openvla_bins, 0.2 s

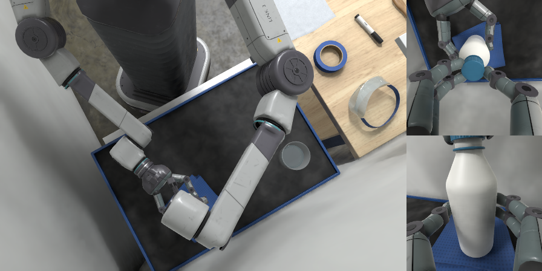R -53 203 994, 76 65 -5, -65 75 -10, 55, tips 0 -37 145, 12 35 147, -12 35 146. L -46 193 899, -3 16 99, 92 -38 9, 23, tips 0 20 144, 12 -22 146, -12 -18 145. Camera 1112, 0 -13 -99

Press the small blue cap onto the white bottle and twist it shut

128 128 128 128 128 128 82 128 128 128 128 128 128 128 128 128 129 128 128 128 129 133 17 128 130 129 128 127 128 128 126 129
